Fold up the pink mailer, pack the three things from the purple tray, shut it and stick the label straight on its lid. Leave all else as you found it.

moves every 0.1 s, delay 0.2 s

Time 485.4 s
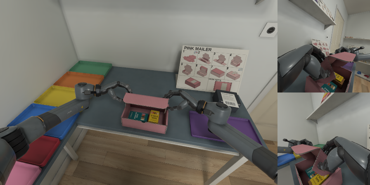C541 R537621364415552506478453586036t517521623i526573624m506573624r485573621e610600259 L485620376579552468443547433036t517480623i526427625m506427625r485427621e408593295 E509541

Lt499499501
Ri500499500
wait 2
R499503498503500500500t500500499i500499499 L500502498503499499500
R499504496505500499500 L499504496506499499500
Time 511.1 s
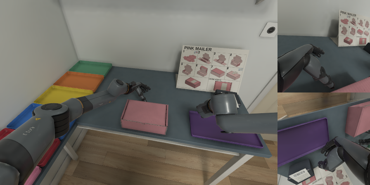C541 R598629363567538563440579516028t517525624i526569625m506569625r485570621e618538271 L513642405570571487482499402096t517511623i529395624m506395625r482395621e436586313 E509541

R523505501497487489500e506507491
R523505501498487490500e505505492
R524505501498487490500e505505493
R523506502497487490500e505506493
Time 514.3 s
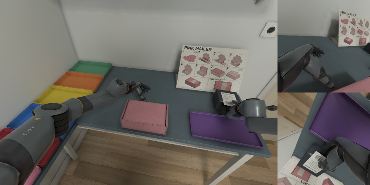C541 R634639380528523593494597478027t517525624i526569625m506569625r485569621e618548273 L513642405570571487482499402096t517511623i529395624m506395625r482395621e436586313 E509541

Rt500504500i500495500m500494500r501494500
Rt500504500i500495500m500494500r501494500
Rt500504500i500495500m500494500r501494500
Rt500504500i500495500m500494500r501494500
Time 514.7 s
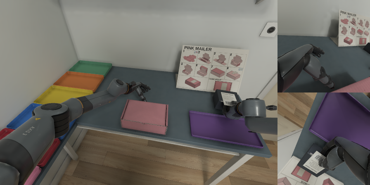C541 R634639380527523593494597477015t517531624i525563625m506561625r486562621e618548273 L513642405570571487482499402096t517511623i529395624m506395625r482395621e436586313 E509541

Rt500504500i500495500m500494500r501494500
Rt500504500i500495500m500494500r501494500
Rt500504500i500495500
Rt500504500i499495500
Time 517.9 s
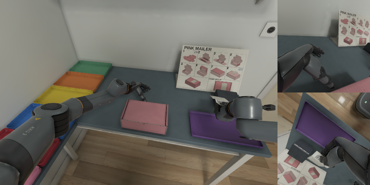C541 R602620362525524594494597477000t517540623i524551624m506551625r487547621e624538259 L513642405570571486482499402096t517511623i529395624m506395625r482395621e436586313 E509541

R460500491
R461500492500499500500e492499518
R460500493
R459501494500499500500
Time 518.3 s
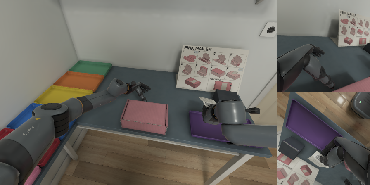C541 R585620358524524594495597477000t517540623i524552624m506551625r487547621e621538264 L513642405570571487482499402096t517511623i529395624m506395625r482395621e436586313 E509541

R459502493500499500500
R459500493
R461500494500499500500
R464501495
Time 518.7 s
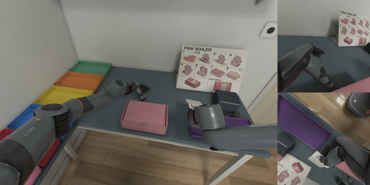C541 R567621355523523595495597477000t517540623i524552624m506551625r487547621e616540274 L513643405570571487482499402096t517511623i529395624m506395625r482395621e436586313 E509541

R477501497
R492500499
R500500500500499501500e499496500
Re499496499
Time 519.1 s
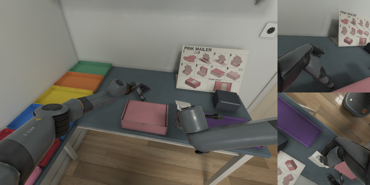C541 R557621354522523595496597477000t517540623i524552624m506551625r487547621e611542281 L513643405570570487482499402096t517511623i529395624m506395625r482395621e437586313 E509541

hold
hold
R490499499
R481500499
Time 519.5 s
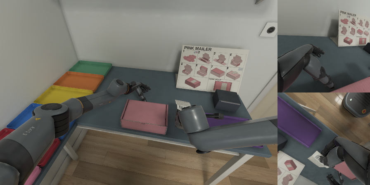C541 R557621354521524595495597477000t517540623i524552624m506551625r487547621e611540280 L513642405570570487482499402096t517511623i529395624m506395625r482395621e436586313 E509541

R475501499
R473501500500499500500
R471502500
R470502500500499500500
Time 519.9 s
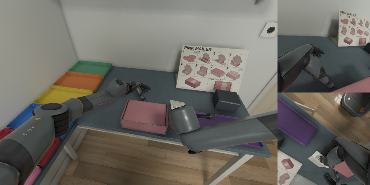C541 R547621353520524595495597477000t517540623i524552624m506551625r487547621e605542287 L513642405570571487482499402096t517511623i529395624m506395625r482395621e436586313 E509541

R469503501
R470503503500499500500
R471505504
R471505505500499500500
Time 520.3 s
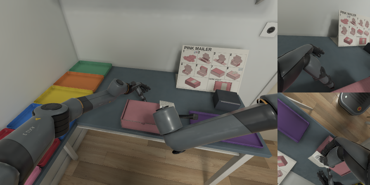C541 R534622354519524595496597477000t517540623i524552624m506551625r487547621e595545294 L513642405570571487482499402096t517511623i529395624m506395625r482395621e436586313 E509541

R472507505
R474507504500499500500
R477508504
R480508503
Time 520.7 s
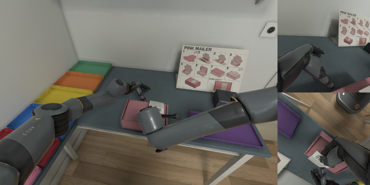C541 R521625356519524595496597477000t517540623i524552624m506551625r487547621e585549300 L513642405570571487482499402096t517511623i529395624m506395625r482395621e436586313 E509541

R488505502
Re497498501
hold
hold
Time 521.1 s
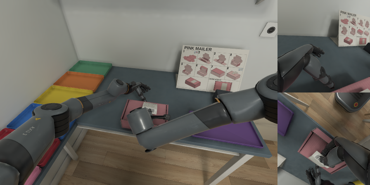C541 R516627357518524595496597477000t517540623i524552624m506551625r487547621e580550302 L513642405570571487482499402096t517511623i529395624m506395625r482395621e436585313 E509541

hold
hold
R501500500499500500500 L500495500
R502500501498500500500 L500489500
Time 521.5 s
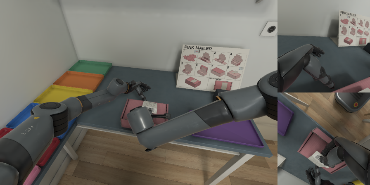C541 R516626357518524595496597477000t517540623i524552624m506551625r487547621e580549302 L513641405570571487482499402096t517511623i529395624m506395625r482395621e436585313 E509541

R502499502497500501500 L501486500
R501499502497500501500 L502485499
R501499501497500501500 L503484498
R500499501496499501500 L504485497
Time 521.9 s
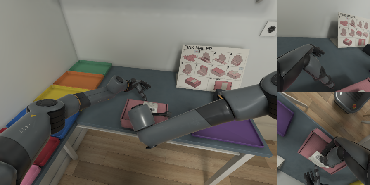C541 R516626358518528594495596473000t517540623i524552624m506551625r487547621e580549302 L514636405570571487482499402096t517511623i529395624m506395625r482395621e433581314 E509541

R500499502496500500500 L506486493e492484503
R500499502496500500500 L507488489e490481503
R500499501496500501500 L507492488e491485502
R501500501497500501500 L505497488e493490500
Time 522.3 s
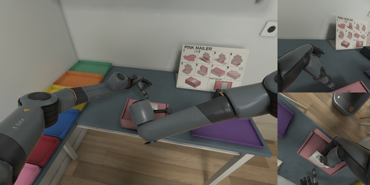C541 R516626358517533593495594467000t517540623i524552624m506551625r487547621e581548301 L516630402570571487482499402096t517511623i529395624m506395625r482395621e429574315 E509541

R500500501498500501500 L504499487e492491500
R500500501498500500500 L504499487e493490500
R500500501498500500500 L503500486e493492499
R500499501 L503499487e493493499
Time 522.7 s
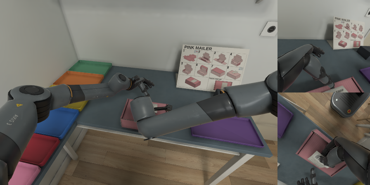C541 R516626359517537591494593463000t517540623i524552624m506551625r487547621e581547301 L518629397570571487482499402096t517511623i529395624m506395625r482395621e426569315 E509541

R500500500499500500500 L501502492e496497499
hold
hold
hold
